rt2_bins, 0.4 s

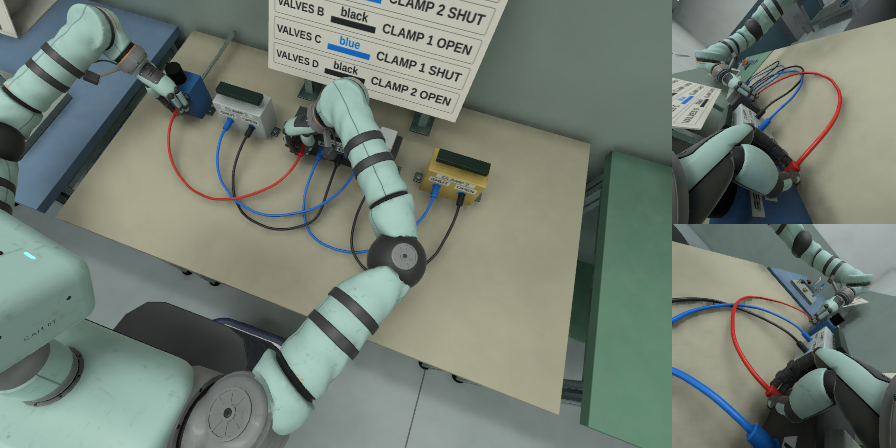R 619 -101 47, 0 0 -100, 2 100 0, 7, tips 13 29 104, 21 48 106, 7 49 105. L 624 220 45, 0 0 -100, 3 100 0, 7, tips 14 -29 104, 15 -49 105, 6 -49 106. Base. Camera 237 -321 687, 35 12 -93, 33 -94 0

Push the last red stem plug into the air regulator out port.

0 133 128 127 128 128 128 255 128 128 128 128 128 128 128 128 128 133 129 128 128 128 128 255 127 128 129 128 128 128 128 128 128 128 128 128
